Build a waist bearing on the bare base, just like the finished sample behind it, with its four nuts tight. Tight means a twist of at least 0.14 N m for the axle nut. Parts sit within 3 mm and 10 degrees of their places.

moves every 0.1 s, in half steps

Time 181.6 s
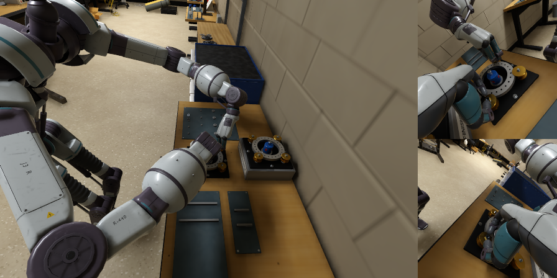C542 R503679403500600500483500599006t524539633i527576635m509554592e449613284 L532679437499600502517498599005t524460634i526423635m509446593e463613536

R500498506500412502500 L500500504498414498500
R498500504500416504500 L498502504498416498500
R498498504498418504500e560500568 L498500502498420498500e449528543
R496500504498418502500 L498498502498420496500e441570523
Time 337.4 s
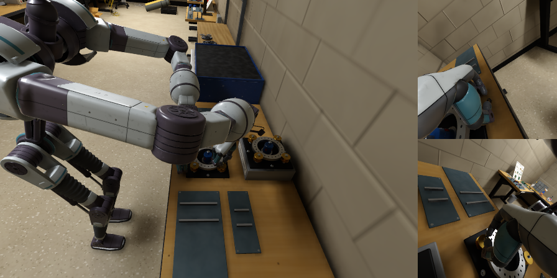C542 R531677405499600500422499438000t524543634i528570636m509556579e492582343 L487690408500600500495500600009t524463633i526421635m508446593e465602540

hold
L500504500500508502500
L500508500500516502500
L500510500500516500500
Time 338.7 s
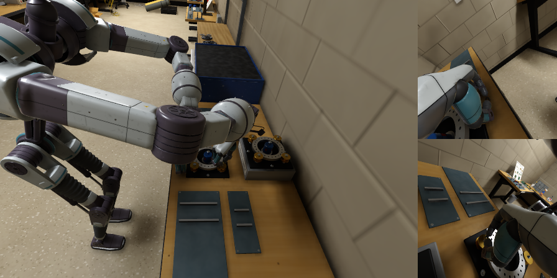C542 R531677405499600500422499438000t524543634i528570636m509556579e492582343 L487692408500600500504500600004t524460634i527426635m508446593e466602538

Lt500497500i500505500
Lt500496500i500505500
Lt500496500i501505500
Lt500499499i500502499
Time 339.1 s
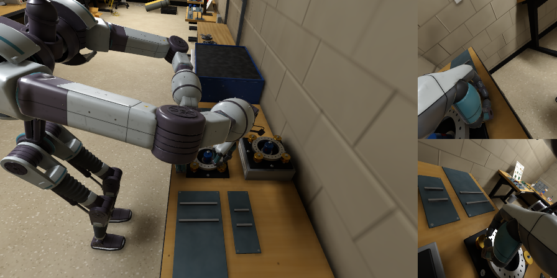C542 R531677405499600500422499438000t524543634i528570636m509556579e492582343 L487692408500600500504500600000t524457634i527430636m508446593e466602538

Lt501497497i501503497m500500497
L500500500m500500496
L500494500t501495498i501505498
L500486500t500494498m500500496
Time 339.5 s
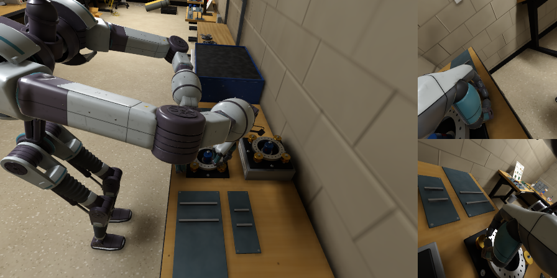C542 R531677405499600500422499438000t524543634i528570636m509556579e492582343 L487691408500600500504500600000t524458633i527430635m509445589e466602538

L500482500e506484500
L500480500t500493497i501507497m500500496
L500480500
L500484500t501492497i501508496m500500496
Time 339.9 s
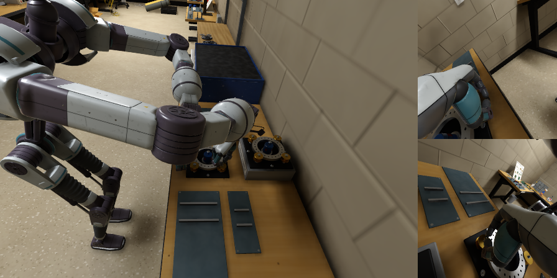C542 R531677405499600500421499438000t524543634i528570636m509556579e492582343 L487687408500600500504500600000t524457633i527430636m509445585e466599539

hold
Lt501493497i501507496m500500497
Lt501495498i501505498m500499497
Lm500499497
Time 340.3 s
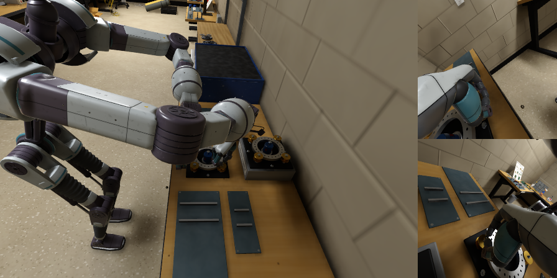C542 R531677405499600500421499438000t524543634i528570636m509556579e492582343 L487686408500600500504500600000t525452631i528436633m509445581e467598539

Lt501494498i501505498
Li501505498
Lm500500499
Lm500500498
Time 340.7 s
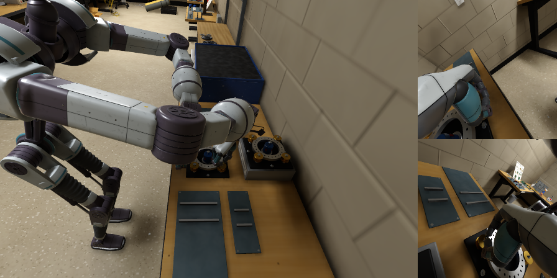C542 R531677405499600500421499438000t524543634i528570636m509556579e492582343 L487686408500600500504500600000t525452632i528436634m509444579e467598539

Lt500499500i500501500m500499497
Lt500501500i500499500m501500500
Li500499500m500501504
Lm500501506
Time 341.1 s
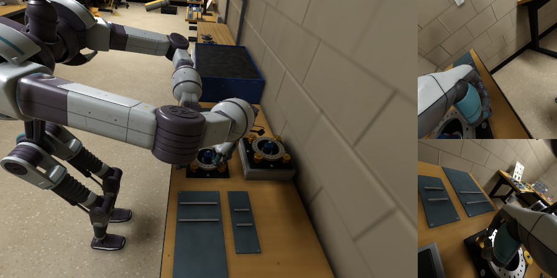C542 R531677405499600500422499438000t524543634i528570636m509556579e492582343 L487686408500600500504500600000t524453632i528435635m509444579e467598539

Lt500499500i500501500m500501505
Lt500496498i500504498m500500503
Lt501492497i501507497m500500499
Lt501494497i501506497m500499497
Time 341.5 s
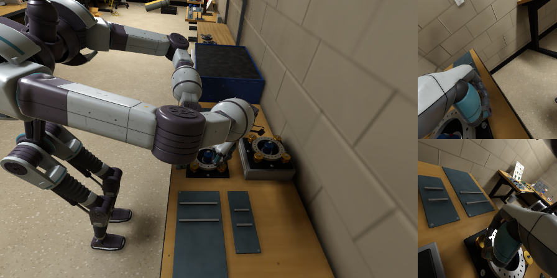C542 R531677405499600500422499438000t524543634i528570636m509556579e492582343 L487686408500600500504500600000t524452632i528436634m509445583e467598539

Lt501497498i501502498m500500499
Lt500504500i499493500m500501505
Lt500511501i498485501m500500507
Lt500512502i498484501m500500508
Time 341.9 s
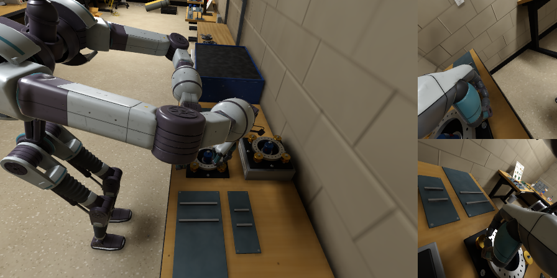C542 R531677405499600500422499438000t524543634i528570636m509556579e492582343 L487686408500600500504500600000t524455632i528430634m509446586e467598539

Lt500509501i499490501m499500507
hold
Lt500501500
Lm500500501
Lt500499500i500501500
hold
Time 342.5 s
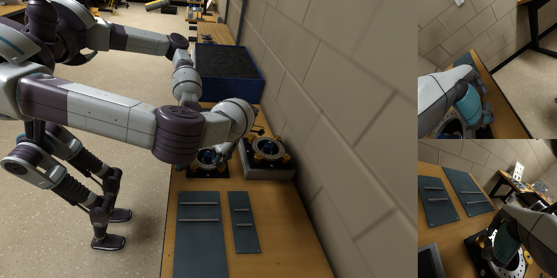C542 R531677405499600500422499438000t524543634i528570636m509556579e492582343 L487686408500600500504500600009t524463633i527421635m508446593e467598539

hold
L502486502500498500500
L503472512500496500500
L509462545500484500500
L513462579500470500500
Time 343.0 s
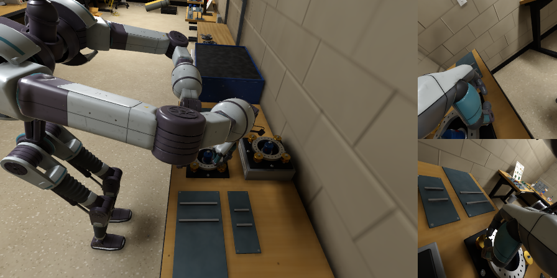C542 R532677405499600500421499438000t524543634i528570636m509556579e492582343 L487682411500600500500500600009t524463633i527421635m508446593e464596543

L520460609500460500500e428466596
L523462624500454500500e416466601
L526466632500452500500e404470600
L524474632502450502500e398478592
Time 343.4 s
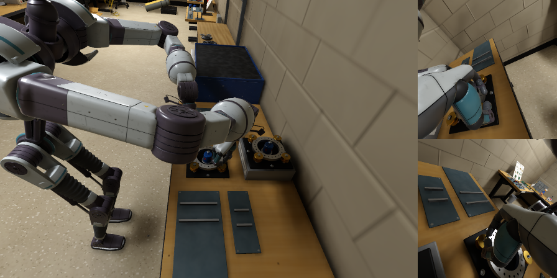C542 R531677406499600500422499438000t524543634i528570636m509556579e492582343 L492674436500600500469500595009t524463633i527421635m508446593e447590564

L526470632502450500500e397476582
L524474632502450500500e398476572
L524480634500450500500e398480564
L526478634500450500500e400478556
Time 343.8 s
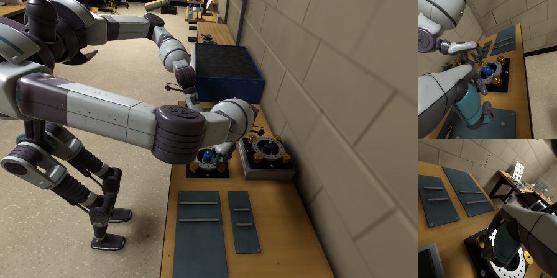C542 R531677405499600500421499438000t524543634i528570636m509556579e492582343 L497668463500600500437500578009t524463633i527421635m508446593e426585579

L526482634502450500500e407480547
L528482632502452500500e414480539
L525488624502454500500e424482530
L522496609502460500500e439488522
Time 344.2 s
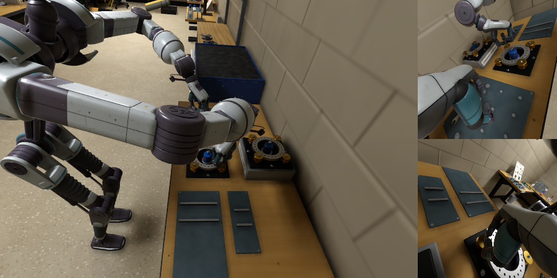C542 R531677405499600500421499438000t524543634i528570636m509556579e492582343 L502665490499600500414499552009t524463633i527421635m508446593e407581588

L517502579502470498500e459492514
L511508551502480498500
L507506522
hold
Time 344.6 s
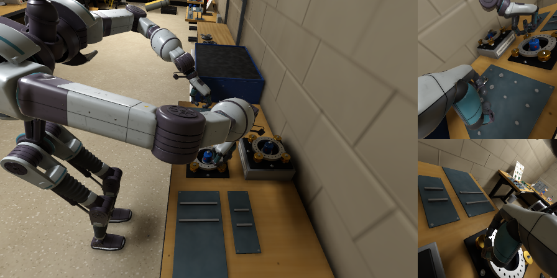C542 R531677405499600500421499438000t524543634i528570636m509556579e492582343 L505666503500600500407500537009t524463633i527421635m508446593e401580590

hold
hold
hold
Re496518496
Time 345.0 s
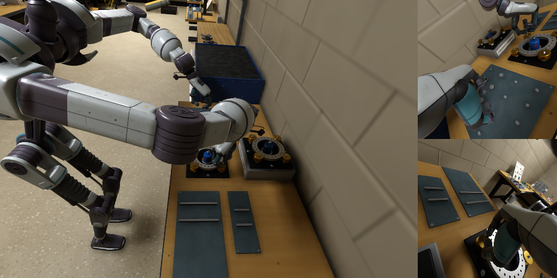C542 R531677405499600500422499438000t524543634i528570636m509556579e492582343 L505666502500600501407500538009t524463633i527421635m508446593e401580590

Re493538490
Re489550487
Re489550489
hold
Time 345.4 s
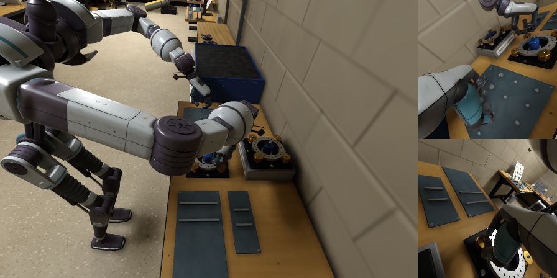C542 R532676405499600500421499438000t524543634i528570636m509556579e490591341 L505666502500600501407500538009t524463633i527421635m508446593e401580590

hold
hold
R500498502500510500500e502492500
R500500502500518500500e504482502
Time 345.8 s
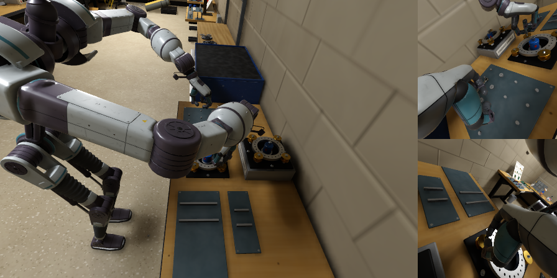C542 R531677405499600500420499440000t524543634i528570636m509556579e490591341 L505666502500600501407500538009t524463633i527421635m508446593e401580590

R500500502500522500500e506472502
R498500502500522500500e506472502
R498502502500518500500
R500502500500510500500
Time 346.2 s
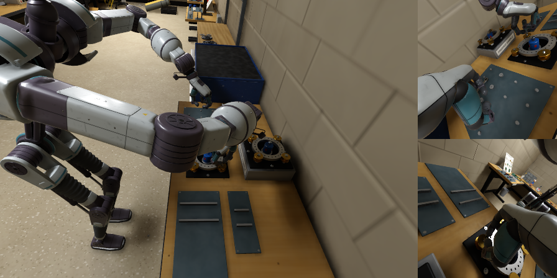C542 R531677406499600499412499452000t524543634i528570636m509556579e491587342 L505666502500600501407500538009t524463633i527421635m508446593e401580590

R498506500
R500508500502502500500
R500508500
R500506500500508500500
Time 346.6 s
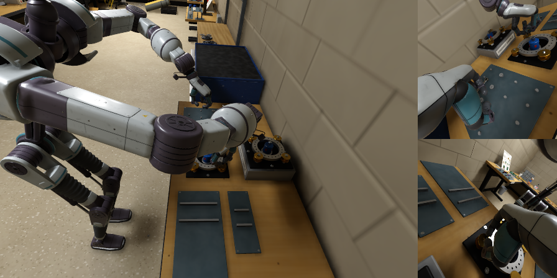C542 R531678406499600500411499454000t525543633i528570636m509556579e490588341 L505666502500600501407500538009t524463633i527421635m508446593e401580590

R502504500500544500500e495508488
R504504502500584500500
R506504500500608500500e479524443 L500500500
R506504500502614500500
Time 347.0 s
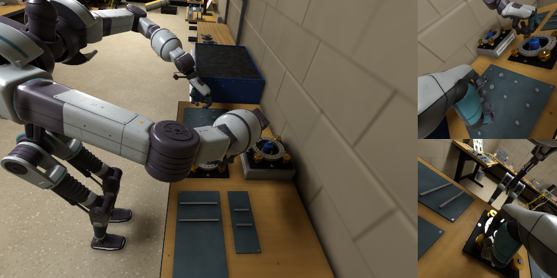C542 R532678407499600499400499501000t525543634i528570635m509556579e488591335 L505666503500600501407500538009t524463633i527421635m508446593e401580590

R506504498502614500500
R506504496502614500500
R504504496502614500500e448514393
R504506496502612500500
